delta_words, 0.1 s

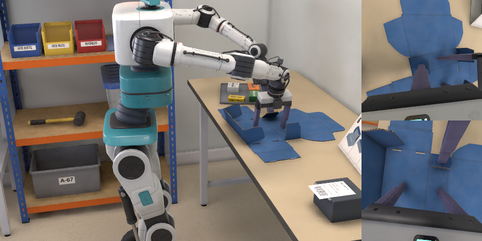R 347 840 1871, -6 97 25, 97 0 22, 110. L 368 811 1979, 20 93 -31, 20 -35 -92, 0. Base. Camera 857, -1 40 92, 100 2 0

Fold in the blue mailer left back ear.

R down 12 near 2 tipaway 0 close 1 L right 2 down 22 near 9 tipnear 1 tipright 3 open 1 B500500500
